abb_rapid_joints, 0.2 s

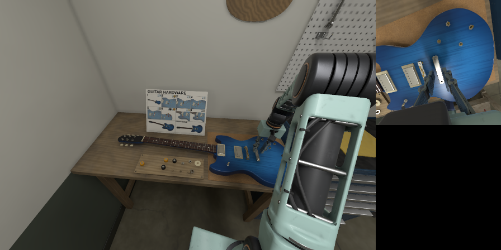R joints 4 36 -11 97 8 48 -23, 540 -104 101, 0 0 -100, 9 -100 0, 25. Torso joints 424. Base. Head 15 42. Camera 1 157 687, 72 19 -67, 26 -97 0
MoveAbsJ [3.7,36.1,-10.5,96.6,8.4,48.0,-22.8], vmax, fine, tool0;
g_MoveTo 25.4;
Set_torso [424.3];
Set_base [0.0,0.0,0.0];
Set_head [15.0,42.0];

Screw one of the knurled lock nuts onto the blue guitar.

MoveAbsJ [3.5,35.1,-10.7,96.5,8.1,49.1,-22.6], vmax, fine, tool0;
Set_base [-0.2,-0.1,0.0];
